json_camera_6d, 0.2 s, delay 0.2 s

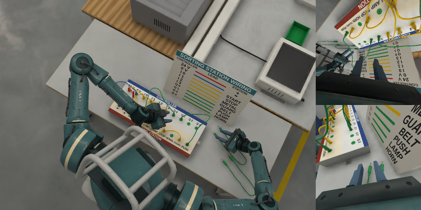R 322 153 1471, -61 -26 74, 61 -76 23, 31. L 47 56 1329, 59 7 81, -27 -92 27, 29. Base. Camera 1511, 1 -28 -96
{"right": {"position": [0.322, 0.153, 1.471], "rotation": [-0.503, -0.595, -0.627, 0.608, -0.759, 0.233], "gripper": 0.031}, "left": {"position": [0.047, 0.056, 1.329], "rotation": [-0.763, 0.377, 0.525, -0.267, -0.924, 0.274], "gripper": 0.029}, "base": [0.000, 0.000, 0.000]}

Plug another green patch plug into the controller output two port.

{"right": {"position": [0.320, 0.155, 1.478], "rotation": [-0.475, -0.628, -0.617, 0.661, -0.717, 0.221], "gripper": 0.031}, "left": {"position": [0.047, 0.056, 1.329], "rotation": [-0.763, 0.377, 0.525, -0.267, -0.924, 0.274], "gripper": 0.029}, "base": [0.000, 0.000, 0.000]}
